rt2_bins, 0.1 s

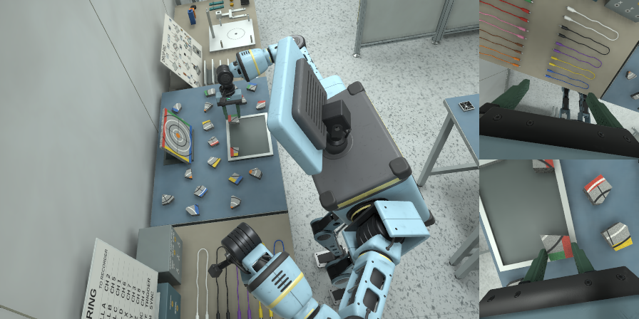R 366 -552 916, 3 24 -97, 99 -14 0, 46. L 418 271 1172, -1 0 -100, 0 -100 0, 110. Base. Camera 372 616 2158, 1 -59 -80, -97 19 -15

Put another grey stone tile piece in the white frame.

0 128 128 128 128 128 130 170 128 128 128 128 128 128 0 128 128 128
